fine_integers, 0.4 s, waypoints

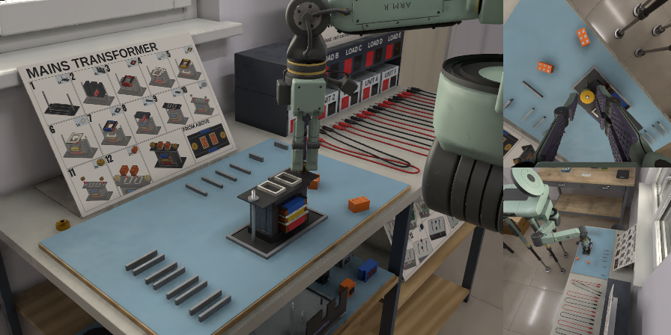R 557 -214 132, 0 0 -100, -60 80 0, 31. Base. Camera 171 516 512, 50 -74 -44, -83 -56 0
55733,-21443,13167,9979,-29785,-3,3139,0,0,0

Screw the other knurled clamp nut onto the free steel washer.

57579,-19550,15504,13955,-28149,22,3640,5,-5,0
